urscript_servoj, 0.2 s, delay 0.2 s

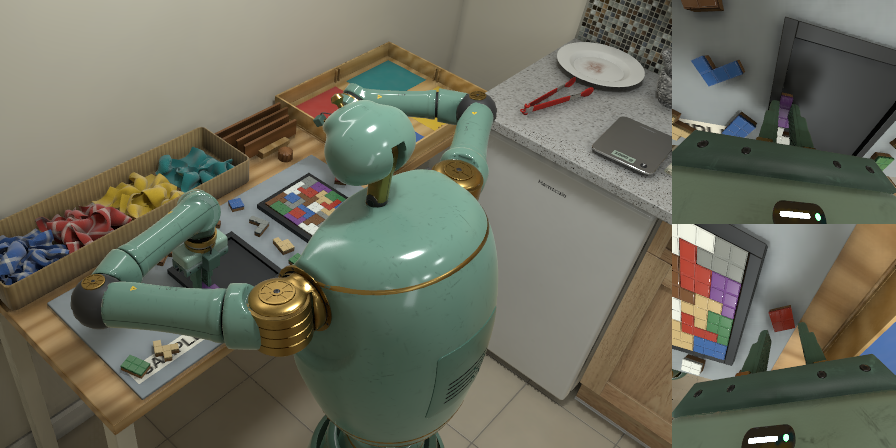R joints 104 70 -99 103 -122 98 -34, 492 -391 47, 0 0 -100, 62 -79 0, 39. L joints 93 38 -89 118 115 -108 114, 442 132 37, 0 0 -100, 0 -100 0, 15. Torso joints 225. Base. Camera -439 812 1215, 46 -59 -67, -73 -67 9
servoj([1.8112, 1.2142, -1.7334, 1.7997, -2.1224, 1.7021, -0.5954]) # right
rq_move(165) # right
servoj([1.6190, 0.6620, -1.5527, 2.0536, 2.0020, -1.8852, 1.9908]) # left
rq_move(221) # left
set_torso([0.225])
set_base([0.000, 0.000, 0.0000])

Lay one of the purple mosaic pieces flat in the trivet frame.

servoj([1.6134, 0.6603, -1.5546, 2.0511, 1.9938, -1.8826, 1.9892]) # left
rq_move(228) # left
set_base([0.000, 0.000, -0.0003])
